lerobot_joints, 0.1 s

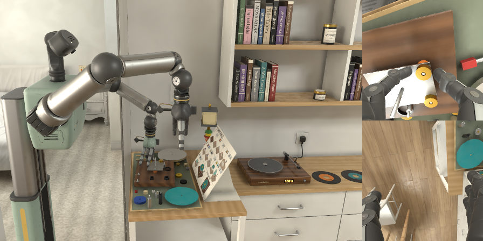R joints 133 25 -121 85 -84 38 52, 571 -198 453, 0 0 -100, 0 100 0, 126, tips 0 -75 145, 23 74 147, 0 74 147, -23 74 147. L joints 71 73 -96 103 -66 -8 12, 417 422 73, -2 -5 -100, 28 96 -5, 32, tips 0 26 145, 23 -103 129, 0 -24 146, -23 -102 130. Torso joints 830. Base. Camera 519 -1476 954, 4 95 -32, 100 -3 2
{"right_j1.pos": 132.7, "right_j2.pos": 25.3, "right_j3.pos": -121.5, "right_j4.pos": 85.4, "right_j5.pos": -83.6, "right_j6.pos": 38.4, "right_j7.pos": 51.5, "right_grip.pos": 100, "right_thumb_x.pos": 0.0, "right_thumb_y.pos": -75.3, "right_thumb_z.pos": 145.1, "right_index_x.pos": 23.0, "right_index_y.pos": 73.6, "right_index_z.pos": 146.7, "right_middle_x.pos": 0.0, "right_middle_y.pos": 73.6, "right_middle_z.pos": 146.7, "right_ring_x.pos": -23.0, "right_ring_y.pos": 73.6, "right_ring_z.pos": 146.7, "left_j1.pos": 70.6, "left_j2.pos": 73.1, "left_j3.pos": -96.2, "left_j4.pos": 103.2, "left_j5.pos": -66.4, "left_j6.pos": -8.1, "left_j7.pos": 11.8, "left_grip.pos": 25, "left_thumb_x.pos": 0.0, "left_thumb_y.pos": 25.6, "left_thumb_z.pos": 145.0, "left_index_x.pos": 23.0, "left_index_y.pos": -102.7, "left_index_z.pos": 129.1, "left_middle_x.pos": 0.0, "left_middle_y.pos": -23.8, "left_middle_z.pos": 146.4, "left_ring_x.pos": -23.0, "left_ring_y.pos": -102.3, "left_ring_z.pos": 129.5, "t1.pos": 830.0, "forward.pos": 0.0, "left.pos": 0.0, "turn_left.pos": 0.0}

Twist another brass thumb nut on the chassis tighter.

{"right_j1.pos": 132.7, "right_j2.pos": 25.3, "right_j3.pos": -121.5, "right_j4.pos": 85.4, "right_j5.pos": -83.6, "right_j6.pos": 38.4, "right_j7.pos": 51.6, "right_grip.pos": 100, "right_thumb_x.pos": 0.0, "right_thumb_y.pos": -75.3, "right_thumb_z.pos": 145.1, "right_index_x.pos": 23.0, "right_index_y.pos": 73.6, "right_index_z.pos": 146.8, "right_middle_x.pos": 0.0, "right_middle_y.pos": 73.6, "right_middle_z.pos": 146.8, "right_ring_x.pos": -23.0, "right_ring_y.pos": 73.6, "right_ring_z.pos": 146.8, "left_j1.pos": 70.5, "left_j2.pos": 73.0, "left_j3.pos": -96.3, "left_j4.pos": 103.2, "left_j5.pos": -66.3, "left_j6.pos": -8.2, "left_j7.pos": 11.6, "left_grip.pos": 25, "left_thumb_x.pos": 0.0, "left_thumb_y.pos": 24.6, "left_thumb_z.pos": 145.0, "left_index_x.pos": 23.0, "left_index_y.pos": -101.9, "left_index_z.pos": 129.8, "left_middle_x.pos": 0.0, "left_middle_y.pos": -22.9, "left_middle_z.pos": 146.4, "left_ring_x.pos": -23.0, "left_ring_y.pos": -102.6, "left_ring_z.pos": 129.3, "t1.pos": 830.0, "forward.pos": 0.0, "left.pos": -0.1, "turn_left.pos": 0.0}
